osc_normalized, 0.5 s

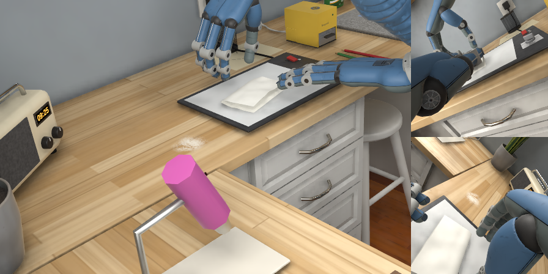R 709 -305 855, 10 -5 -99, 57 82 1, 90, tips 26 17 198, 37 131 199, 7 133 200, -22 133 194. L 458 -170 744, 36 -18 -92, -80 44 -40, 45, tips 93 -165 119, 47 -229 154, 8 -244 162, -31 -231 155. Camera 619 1021 1368, 13 -87 -47, -99 -8 -11

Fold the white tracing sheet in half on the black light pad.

[-0.091, -0.070, -0.104, -0.001, -0.002, -0.098, 0.16, 0.001, 0.050, 0.000, -0.001, -0.050, 0.000, 0.000, -0.028, 0.000, 0.000, -0.084, 0.000, 0.000, 0.000, 0.000, 0.000, 0.000, 0.000, 0.41, 0.000, 0.000, 0.000, 0.000, 0.000, 0.000, 0.000, 0.000, 0.000, 0.000, 0.000, 0.000]
